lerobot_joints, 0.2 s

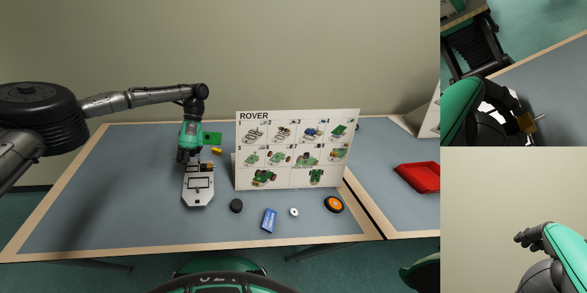R joints 35 56 46 108 83 -90 38, 395 -451 1361, 58 64 -51, 81 -39 44, 96, tips 15 -12 123, 21 106 124, 4 106 125, -13 107 122, -28 104 102. L joints 94 16 -104 65 116 -110 -123, 451 118 935, -1 27 -96, 100 5 1, 18, tips 16 -31 124, 24 -64 125, 6 -64 125, -10 -43 56, -22 -42 51. Torso joints 286. Base. Head -2 42. Camera 119 -3 1340, 68 -2 -73, -3 -100 0
{"right_j1.pos": 35.0, "right_j2.pos": 55.9, "right_j3.pos": 46.4, "right_j4.pos": 108.4, "right_j5.pos": 83.1, "right_j6.pos": -89.8, "right_j7.pos": 38.5, "right_grip.pos": 100, "right_thumb_x.pos": 14.9, "right_thumb_y.pos": -12.0, "right_thumb_z.pos": 123.1, "right_index_x.pos": 21.1, "right_index_y.pos": 105.6, "right_index_z.pos": 124.2, "right_middle_x.pos": 3.9, "right_middle_y.pos": 106.3, "right_middle_z.pos": 125.3, "right_ring_x.pos": -12.5, "right_ring_y.pos": 106.7, "right_ring_z.pos": 121.6, "right_little_x.pos": -28.1, "right_little_y.pos": 104.4, "right_little_z.pos": 102.2, "left_j1.pos": 93.8, "left_j2.pos": 16.4, "left_j3.pos": -104.5, "left_j4.pos": 65.1, "left_j5.pos": 116.2, "left_j6.pos": -109.9, "left_j7.pos": -122.5, "left_grip.pos": 18, "left_thumb_x.pos": 15.5, "left_thumb_y.pos": -30.9, "left_thumb_z.pos": 123.9, "left_index_x.pos": 23.9, "left_index_y.pos": -63.6, "left_index_z.pos": 125.1, "left_middle_x.pos": 5.9, "left_middle_y.pos": -63.7, "left_middle_z.pos": 125.3, "left_ring_x.pos": -10.0, "left_ring_y.pos": -42.5, "left_ring_z.pos": 55.6, "left_little_x.pos": -22.0, "left_little_y.pos": -41.6, "left_little_z.pos": 50.6, "t1.pos": 286.0, "forward.pos": 0.0, "left.pos": 0.0, "turn_left.pos": 0.0, "pan.pos": -1.7, "tilt.pos": 42.5}

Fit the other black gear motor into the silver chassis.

{"right_j1.pos": 34.9, "right_j2.pos": 55.7, "right_j3.pos": 46.5, "right_j4.pos": 108.4, "right_j5.pos": 83.0, "right_j6.pos": -89.8, "right_j7.pos": 38.4, "right_grip.pos": 100, "right_thumb_x.pos": 14.9, "right_thumb_y.pos": -12.0, "right_thumb_z.pos": 123.1, "right_index_x.pos": 21.1, "right_index_y.pos": 105.6, "right_index_z.pos": 124.2, "right_middle_x.pos": 3.9, "right_middle_y.pos": 106.3, "right_middle_z.pos": 125.3, "right_ring_x.pos": -12.6, "right_ring_y.pos": 106.7, "right_ring_z.pos": 121.6, "right_little_x.pos": -28.2, "right_little_y.pos": 104.3, "right_little_z.pos": 102.2, "left_j1.pos": 93.8, "left_j2.pos": 16.1, "left_j3.pos": -105.0, "left_j4.pos": 64.9, "left_j5.pos": 116.4, "left_j6.pos": -110.0, "left_j7.pos": -123.1, "left_grip.pos": 3, "left_thumb_x.pos": 16.3, "left_thumb_y.pos": -40.7, "left_thumb_z.pos": 121.5, "left_index_x.pos": 23.0, "left_index_y.pos": -57.6, "left_index_z.pos": 123.3, "left_middle_x.pos": 6.2, "left_middle_y.pos": -58.9, "left_middle_z.pos": 123.3, "left_ring_x.pos": -10.1, "left_ring_y.pos": -42.8, "left_ring_z.pos": 55.4, "left_little_x.pos": -21.5, "left_little_y.pos": -41.7, "left_little_z.pos": 50.9, "t1.pos": 286.7, "forward.pos": 0.1, "left.pos": 0.0, "turn_left.pos": 0.0, "pan.pos": -1.7, "tilt.pos": 42.5}
